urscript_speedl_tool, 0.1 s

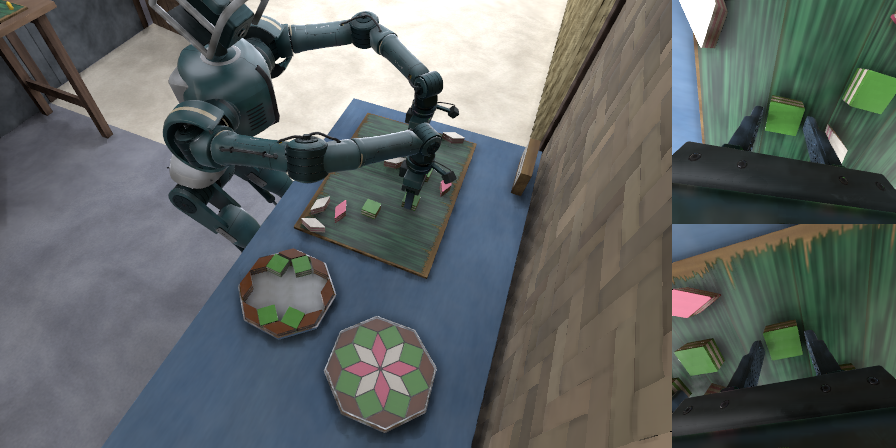R 210 861 737, 0 100 0, -42 0 -91, 54. L 248 861 954, 0 100 0, -42 0 -91, 54. Base. Camera 902, 0 80 60, 100 0 0

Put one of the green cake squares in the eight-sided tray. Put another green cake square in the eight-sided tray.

speedl(in_tool([0.000, 0.000, 0.000, 0.00, 0.00, 0.00]), a=5) # right
rq_move(170) # right
speedl(in_tool([0.000, 0.000, 0.000, 0.00, 0.00, 0.00]), a=5) # left
rq_move(170) # left
set_base([0.000, 0.000, 0.00])
